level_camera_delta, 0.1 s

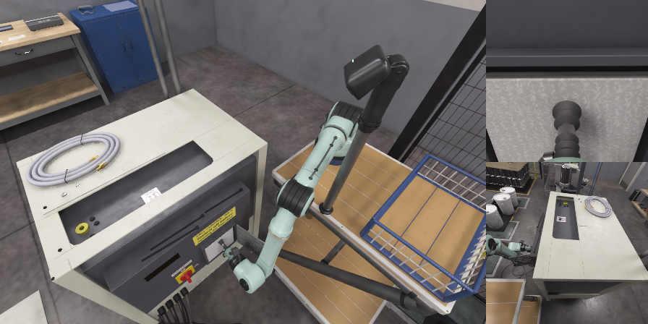R -101 966 419, -65 0 76, 74 -23 64, 40. Camera 1745, 0 74 67, 100 0 0

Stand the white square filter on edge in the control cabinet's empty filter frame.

R504500496
